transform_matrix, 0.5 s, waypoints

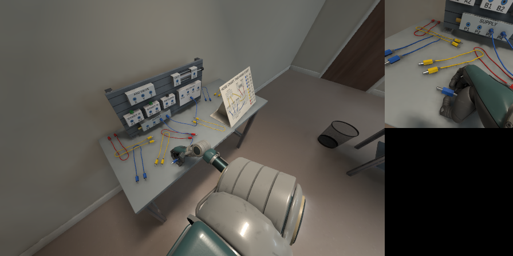R 407 -273 756, 8 44 -90, 99 -17 0, 12, tips 18 27 106, 17 66 108, 6 43 74, -10 41 66, -21 39 60. Base. Head -50 48. Camera 100 -64 1447, 43 -51 -74, -77 -64 0
matrix: 0.152 0.985 0.081 0.407 0.883 -0.172 0.436 -0.273 0.444 0.005 -0.896 0.756; gripper: 0.012; thumb: 0.018 0.027 0.106; index: 0.017 0.066 0.108; middle: 0.006 0.043 0.074; ring: -0.010 0.041 0.066; little: -0.021 0.039 0.060
base: 0.000 0.000 0.000
head: -0.874 0.836

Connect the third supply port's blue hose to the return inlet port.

matrix: 0.154 0.985 0.078 0.406 0.883 -0.173 0.436 -0.273 0.443 0.001 -0.896 0.754; gripper: 0.004; thumb: 0.018 0.032 0.106; index: 0.018 0.059 0.108; little: -0.021 0.039 0.059
head: -0.872 0.837
